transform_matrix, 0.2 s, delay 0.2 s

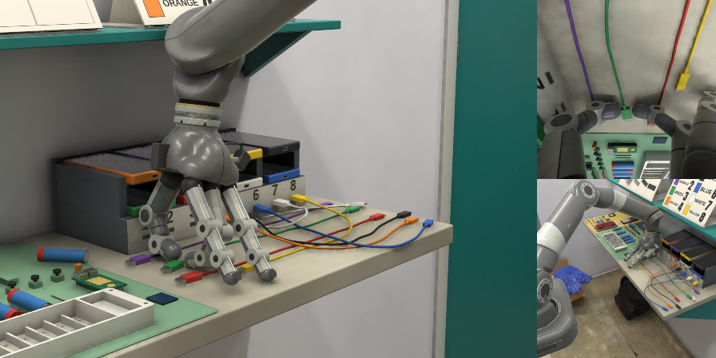R 641 399 6, -3 19 -98, -100 -4 2, 16, tips 0 -21 157, 30 122 159, 0 19 160, -30 122 159. Camera -204 1061 352, 70 -68 -22, -70 -72 -1
matrix: 0.033 -0.999 -0.026 0.641 -0.981 -0.037 0.192 0.399 -0.192 0.019 -0.981 0.006; gripper: 0.016; thumb: 0.000 -0.021 0.157; index: 0.030 0.122 0.159; middle: 0.000 0.019 0.160; ring: -0.030 0.122 0.159

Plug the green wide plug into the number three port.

matrix: 0.032 -0.999 -0.025 0.641 -0.981 -0.036 0.192 0.399 -0.192 0.018 -0.981 0.006; gripper: 0.004; thumb: 0.000 -0.015 0.158; index: 0.030 0.126 0.156; middle: 0.000 0.012 0.160; ring: -0.030 0.125 0.156
